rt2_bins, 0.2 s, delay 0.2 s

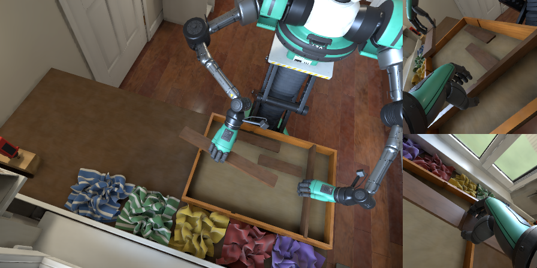R 529 -208 888, 0 0 -100, 99 -17 0, 44, tips 15 16 124, 21 75 125, 4 75 125, -13 75 122, -28 71 109. L 523 181 785, -7 -1 -100, 20 98 -2, 50, tips 15 -14 125, 21 -79 125, 4 -79 125, -13 -79 121, -27 -82 109. Base. Camera 943 -235 1764, -47 -8 -88, -30 95 7

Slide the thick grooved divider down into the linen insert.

0 128 128 128 128 128 128 177 128 128 128 128 128 128 128 128 128 128 128 128 128 128 128 128 125 156 128 125 144 121 128 128 128 128 128 128 128 128 128 128 128 128 128 128 128 128 128 128
